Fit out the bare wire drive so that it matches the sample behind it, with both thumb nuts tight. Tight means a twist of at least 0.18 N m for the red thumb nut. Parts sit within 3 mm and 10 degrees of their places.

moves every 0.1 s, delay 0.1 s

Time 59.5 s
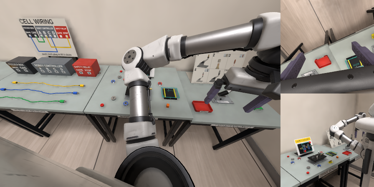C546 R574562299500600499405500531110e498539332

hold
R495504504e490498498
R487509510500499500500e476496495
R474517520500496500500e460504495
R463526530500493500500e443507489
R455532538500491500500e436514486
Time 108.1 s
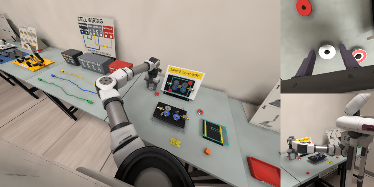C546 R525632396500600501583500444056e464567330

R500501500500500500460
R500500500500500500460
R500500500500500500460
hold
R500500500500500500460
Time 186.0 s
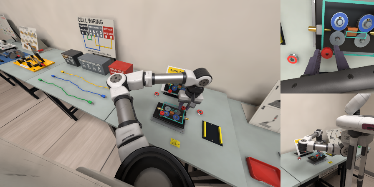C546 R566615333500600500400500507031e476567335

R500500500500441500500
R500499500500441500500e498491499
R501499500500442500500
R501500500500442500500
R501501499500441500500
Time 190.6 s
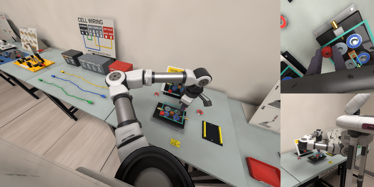C546 R566615333501600500420500440024e475564334

R500501498500561500500
R500501498500560500500
R500501498500560500500
R499501498500560501500
R500501498500561501500
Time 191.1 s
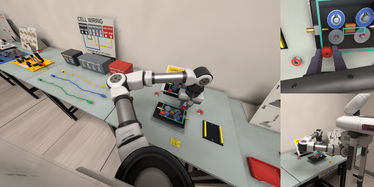C546 R566614333500600500408500539024e476568335

R500501498500561501500
R500501498500560501500
R499501498500548501500
R499501498500526500500
hold
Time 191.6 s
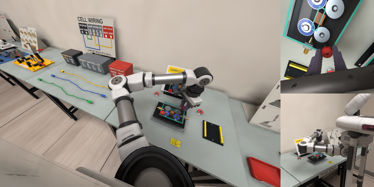C546 R566614333500600500482500598024e477571335

hold
hold
R500501498499500501515
R500501498499500501507
hold
R499501498500501500500
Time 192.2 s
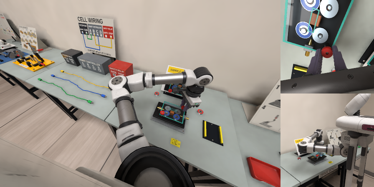C546 R566614333499600500489500599024e477571335

hold
R500500500
R501500501500488500500
R501500501500468500500
R500499500500452500500
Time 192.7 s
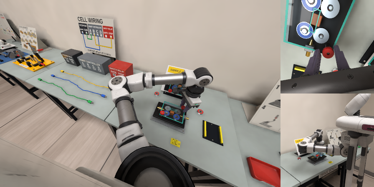C546 R566615332500600500485500599031e477571335

R500499500500445500500
R500500500500444500500
R500501500500445500500
R500500500500445500500
R500500500500445499500
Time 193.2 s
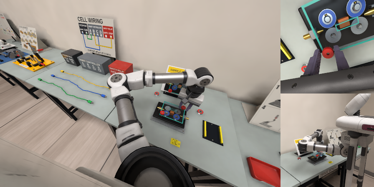C546 R566614333499600500412499548031e477567335

R501499501500445499500e499494499
R500500501500445500500
R500500500500445500500
R500500500500445500500
R499500500500445499500
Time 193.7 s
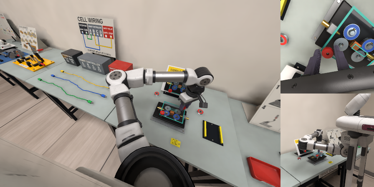C546 R566614333500600500411500454031e476562334

R499500500500445499500
R500500499500445500500
R500500499500445500500e501493499
R500500500500445500500
R500500500500445499500
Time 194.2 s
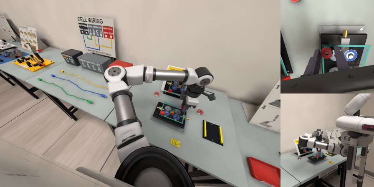C546 R566614333500600500487500401031e476557333

R500499501500445500500
R500500500500445500500
R500500500500445500500
R500500499500445500500
R500499500500445500500
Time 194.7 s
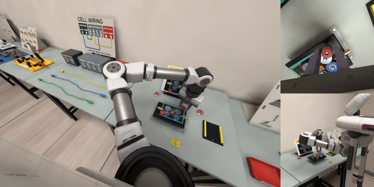C546 R566614333500600501575500434031e476551332

R501499500500445500500
R500499500500445500500
R500500500500445500500e499498499
R500500500500445500500e499505501
R500501500500445500500
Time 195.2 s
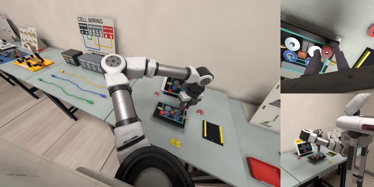C546 R566614332500600501597500524031e476545330

R500500500501456500500
R500500500500477500500
R500500500500493500500
hold
R500500500500501500469
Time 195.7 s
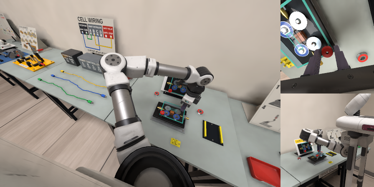C546 R566614332499600500566500575031e477543329

hold
hold
hold
hold
hold
R500500500500512500500
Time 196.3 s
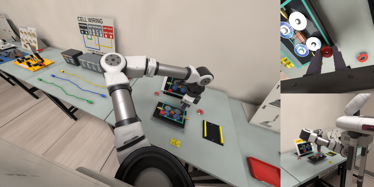C546 R566614332500600500567500574024e477543329

R500500499500534500500e497512504
R500500499500552500500
R500500499500559500500
R500500500500560500500
R500500500500559500500
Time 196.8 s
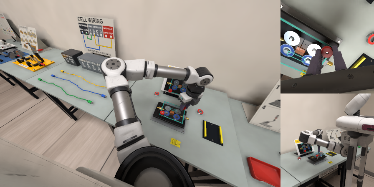C546 R566614332500600501598500522024e476548331

R501500500500559500500e501518505
R501500500500559500500
R501500500500560500500
R501500500500560500500
R502500499500559500500
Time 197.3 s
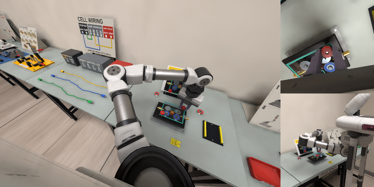C546 R565614333500600500568500426024e475556333

R502500499500559500500
R502500499500560500500
R502500499500560500500
R502500499500560500500
R502500498500560500500e501513502
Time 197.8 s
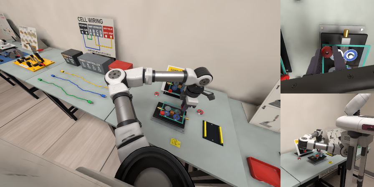C546 R566614333500600500470500405024e476562334

R502501498500560500500
R501500498499559500500
R501501498499559500500
R501501497499560500500
R501501497499560500500
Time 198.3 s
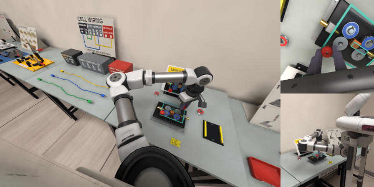C546 R566614333500600500403500477024e476566335

R501501497499560500500
R501501497500560501500e500495500
R500501498500560501500e500490499
R500501498500559501500
R500501498500559501500
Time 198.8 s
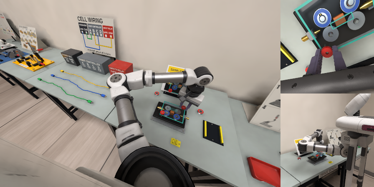C546 R567614333500600500432500574024e476566335

R500501498500547501500
R499501498500525501500
hold
hold
hold
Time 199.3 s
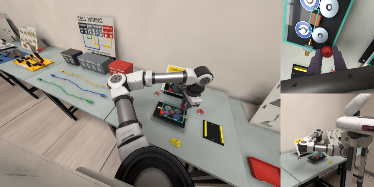C546 R566613333500600500489500599024e476568335

R499501499500500501515
R499501499500500501506
hold
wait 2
R500500500
R500500500500488500500
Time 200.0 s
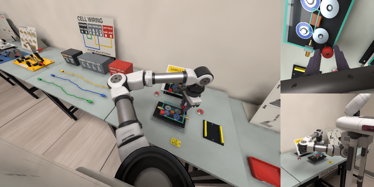C546 R566614332499600500489500599030e477568335

R500500500500468500500
R500500500500452500500
R500500500500445500500
R500500500500444500500
R500499500500445500500
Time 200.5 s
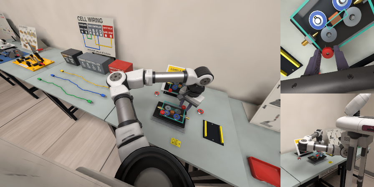C546 R566614333499600500429500571030e476565335

R500499501500445500500
R500500501500445499500
R500500500500445499500
R499500499500445500500
R500500499500445500500
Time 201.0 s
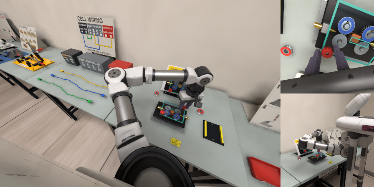C546 R566613333500600500402500482030e476560334

R500500500500445500500e499491498
R500500500500445500500
R500499500500445500500
R500499499500445500500
R500500500500445499500
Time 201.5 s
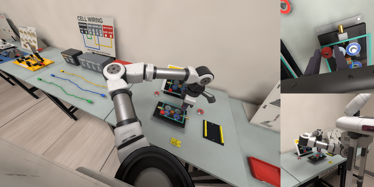C546 R566613333500600500460500408030e476554333

R500500500500445500500
R500500500500445500500
R500500500500445500500
R500500500500444500500
R501500500500444500500e501495499
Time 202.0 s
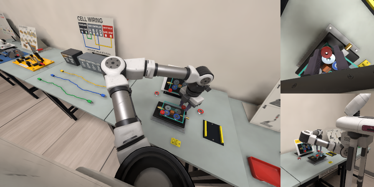C546 R566613333500600500553500415030e476546330

R500500500500445500500e499506502
R500501500500445500500
R500500501501445500500e500497499
R501500500501445500500e500502501
R500500500500445500500
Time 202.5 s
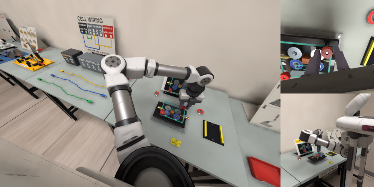C546 R566613333500600501600500496030e476544330

R499501501500445500500e500498499
R499500500500445500500e498502500
R500500499500456500500
R500500500500477500500
hold
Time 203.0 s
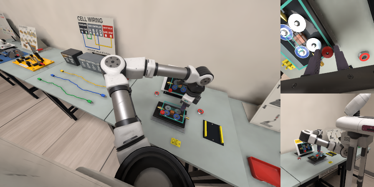C546 R566614332499600501567500574030e476545330

hold
R500500500500500500469
hold
hold
hold
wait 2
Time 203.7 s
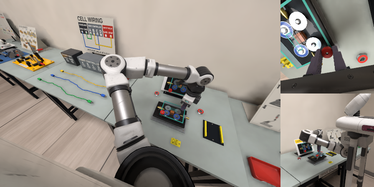C546 R566614332500600501566500575024e476544330

R500500500500513500500e499507502
R500500499500535500500
R500500499500552500500
R500500499500558500500
R500499500500560500500
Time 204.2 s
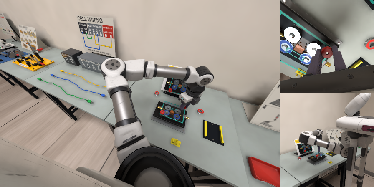C546 R566613332500600501594500533024e476548331

R500499500500560500500e500516504
R500500500500559500500
R500500500500559500500
R500500500500560500500
R500500500500560501500
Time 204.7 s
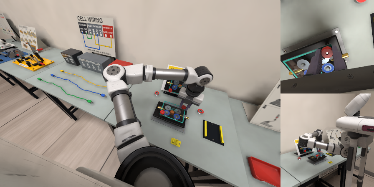C546 R565613333501600501576500435024e475556333

R500499500500559501500e501513503
R500499500500559500500
R501499500500559500500
R501499500500560500500
R501499500500560500500
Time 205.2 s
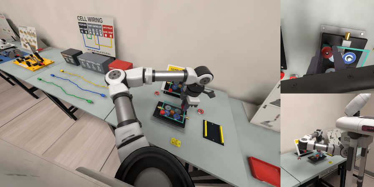C546 R566613333500600500481500402024e476562334

R501499500500559500500
R501499499500559500500
R501499499500560500500
R501499499500560500500
R500499499500559500500
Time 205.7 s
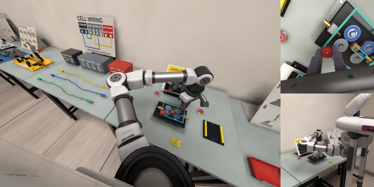C546 R566613333500600500405500467024e476566335

R500499499500559500500e501496500
R500499499500560500500
R500499499500560500500
R500499499500559500500
R500499499500559500500
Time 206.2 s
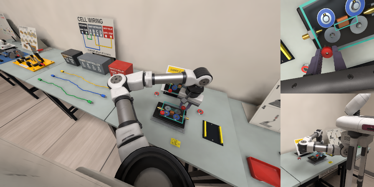C546 R566615333500600500424500565024e476569335

R500500499500560500500
R500500499500547500500
R499500499500525500500
hold
hold
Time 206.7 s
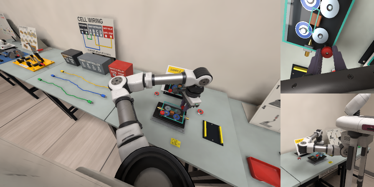C546 R566615333500600500489500599024e477571335

hold
R499500500500499500514
R499500500500499500507
hold
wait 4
R500500500
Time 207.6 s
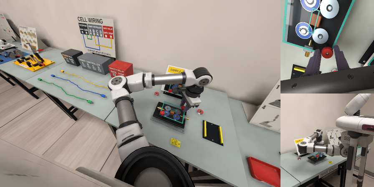C546 R566615333500600500489500599031e477571335

R500500500500487500500
R500500500500466500500
R500500500500448500500
R500500500500442500500
R501500499500441500500
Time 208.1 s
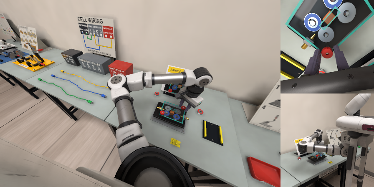C546 R566615333500600500441500581031e476569335

R501499499500441500500
R500499500500441500500
R500499501500441500500
R500500500500441500500
R500501500500441499500
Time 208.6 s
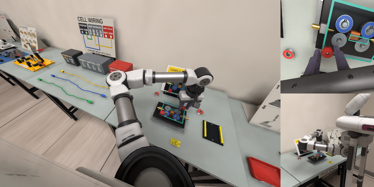C546 R566614333500600500400500490031e476564335

R500501500500441499500
R500500500500441500500
R500500499500441500500
R500500499500441500500
R500500500500441499500
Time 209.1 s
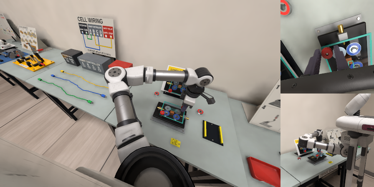C546 R566615333500600500458500409031e476558334

R500499501500441499500
R499499500500441500500
R499499500500441500500
R500500500500441500500
R500500500500441500500e500489496
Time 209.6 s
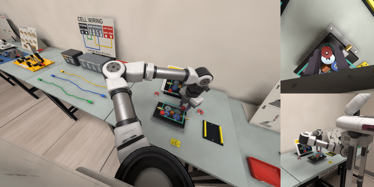C546 R566614333500600500557500418031e476551332

R500500500500441500500
R500500500500441500500
R500500501500441500500e500497499
R500500500500441500500e498501500
R500501500500453500500
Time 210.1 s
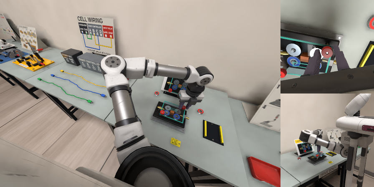C546 R566614333500600500600500508031e476545330

R499500500501475500500
hold
hold
R501500500499500500469
hold
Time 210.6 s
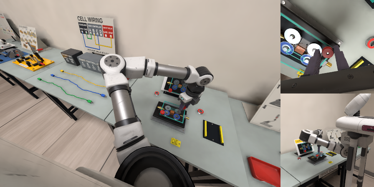C546 R565614333500600501592500540031e476544330

R500500500
hold
hold
hold
R499500500500513500500
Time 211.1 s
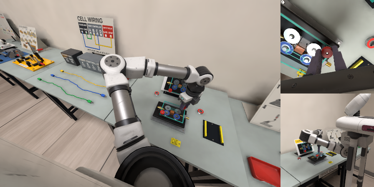C546 R566614333500600500592500540024e476544330

R499500500500535500500
R500500500500552500500
R500500500500559500500
R500500500500560500500
R500500500500560500500e499519505
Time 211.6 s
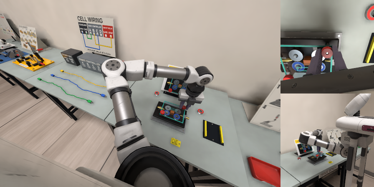C546 R566614333500600500595500469024e476549331

R500500500500559500500
R500500500500559500500
R500500500500559500500
R500500500500560500500
R500500500500560500500
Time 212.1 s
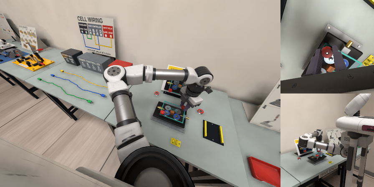C546 R566614333500600500521500402024e475557333

R500500500500559500500
R500500499500559500500
R500500499500559500500
R500500499500560500500
R500500500500560500500
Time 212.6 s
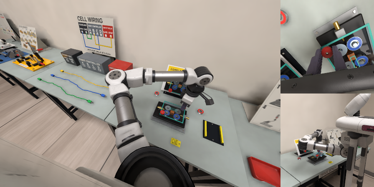C546 R566614333500600500426500433024e476562334

R500500500500560500500e502514502
R500500499500559500500
R500500499500560500500
R500500500500560500500
R500500501500560500500e501500500
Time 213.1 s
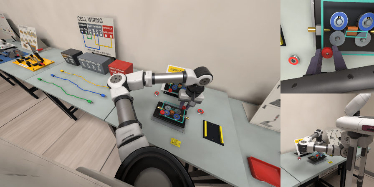C546 R566614333500600500405500531024e476568335

R500500500500561500500e500491499
R500500500500549500500
R500499500500526500500
hold
hold
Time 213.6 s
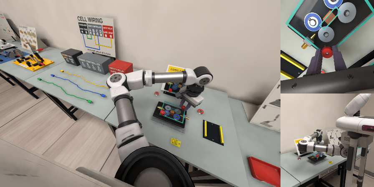C546 R566614333500600500450500586024e476567335

hold
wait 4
R500499500500523500500
R500499499500541500500
R500499499500535500500
hold
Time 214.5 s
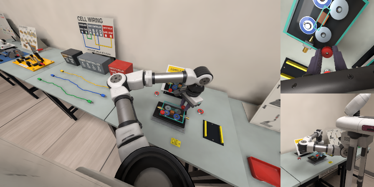C546 R566614333499600500475500597025e476568335

hold
hold
R500499500500500500515
R500499500500500500507
hold
hold
